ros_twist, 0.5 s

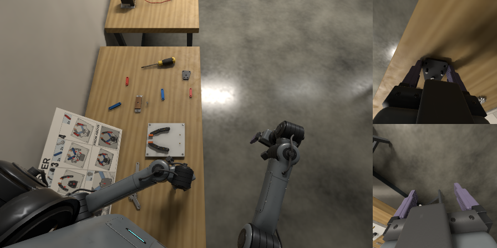R 536 -177 69, 0 0 -100, 0 -100 0, 94. L 224 58 14, -1 0 -100, -85 53 1, 65. Base. Camera 206 29 835, 29 18 -94, 53 -85 0

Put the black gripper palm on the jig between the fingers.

right_twist: {linear: {x: 0.000, y: 0.000, z: 0.000}, angular: {x: 0.00, y: 0.00, z: 0.00}}
right_gripper: {position: 0.094}
left_twist: {linear: {x: 0.001, y: 0.002, z: 0.027}, angular: {x: -0.01, y: 0.00, z: 0.05}}
left_gripper: {position: 0.047}
cmd_vel: {linear: {x: 0.000, y: 0.000}, angular: {z: 0.000}}
